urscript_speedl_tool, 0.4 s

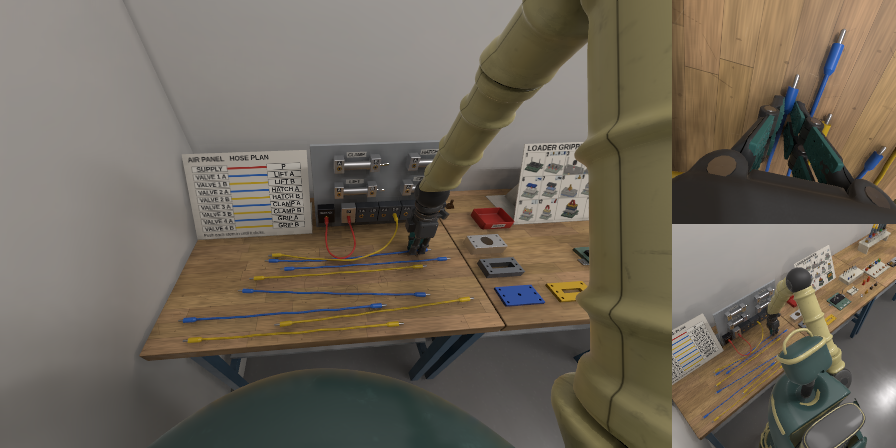R 273 580 502, 7 100 0, 5 0 -100, 12. Head 6 43. Camera 609, 0 68 73, 100 0 0

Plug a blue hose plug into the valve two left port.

speedl(in_tool([-0.102, 0.007, -0.044, 0.03, 0.06, -0.32]), a=5)
rq_move(255)
set_head([0.00, 0.00])
